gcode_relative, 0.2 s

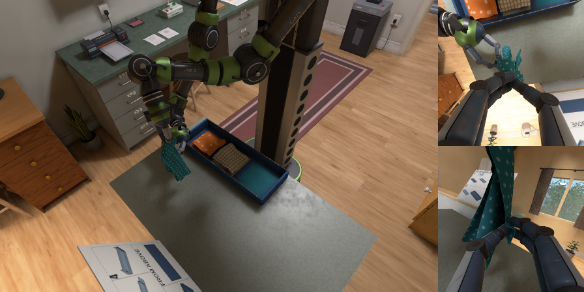R 614 36 175, 83 55 10, 50 -81 32, 0, tips 0 -7 147, 12 5 148, -12 5 148. L 617 84 310, 0 0 -100, 23 97 0, 0, tips 0 7 144, 12 -1 145, -12 -4 147. Base. Camera 848 657 950, -39 -51 -77, -74 67 -7

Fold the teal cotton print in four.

G4 P0
